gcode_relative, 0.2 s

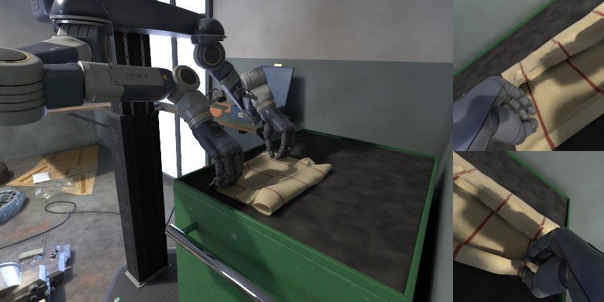R 431 -76 973, 1 9 -100, 100 1 1, 0, tips 16 44 120, 21 58 124, 4 59 123, -12 58 121, -28 61 109. L 431 140 974, 2 -9 -100, -100 0 -2, 4, tips 15 -39 123, 21 -59 125, 4 -58 124, -12 -57 121, -28 -59 109. Base. Camera 771 -475 1233, -61 71 -34, 75 66 3

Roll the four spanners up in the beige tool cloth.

T1 G91 G1 X1.7 Y0.0 Z-0.1
T1 M100 (thumb) 0.4 1.4 -0.2
T1 M100 (index) 0.1 -1.0 -0.1
T1 M100 (middle) 0.0 -1.4 -0.1
T1 M100 (ring) 0.0 -1.4 -0.1
T1 M100 (little) 0.0 -1.2 0.0
T2 G91 G1 X1.8 Y-0.2 Z-0.2 A0.0 B0.0 C0.0 S0.2
T2 M100 (thumb) 0.4 -3.1 0.2
T2 M100 (index) 0.0 4.4 -0.1
T2 M100 (middle) 0.0 3.4 -0.2
T2 M100 (ring) 0.0 2.6 0.1
T2 M100 (little) -0.1 3.0 0.0
